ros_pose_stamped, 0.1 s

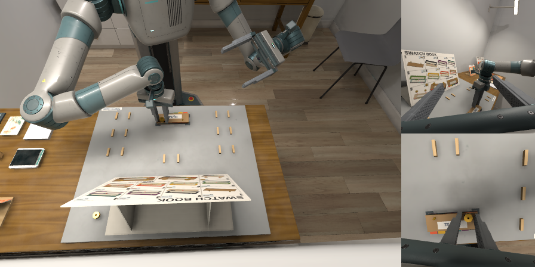R 426 -169 42, 0 -1 -100, -60 -80 1, 33. L 512 100 284, 9 -99 -7, -91 -11 39, 128. Base. Camera 925 -255 722, -45 25 -86, 45 89 2
right_pose: {position: {x: 0.4259, y: -0.1694, z: 0.0417}, orientation: {x: 0.949, y: -0.315, z: -0.001, w: 0.003}}
right_gripper: {position: 0.0327}
left_pose: {position: {x: 0.5123, y: 0.1001, z: 0.2842}, orientation: {x: 0.628, y: -0.375, z: 0.400, w: 0.552}}
left_gripper: {position: 0.1280}
base: {forward: 0.0000, left: 0.0000, turn_left: 0.000}

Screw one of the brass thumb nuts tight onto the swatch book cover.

right_pose: {position: {x: 0.4258, y: -0.1694, z: 0.0419}, orientation: {x: 1.000, y: 0.004, z: -0.001, w: 0.001}}
left_pose: {position: {x: 0.5126, y: 0.1000, z: 0.2840}, orientation: {x: 0.628, y: -0.376, z: 0.401, w: 0.551}}
base: {forward: 0.0000, left: 0.0001, turn_left: 0.000}
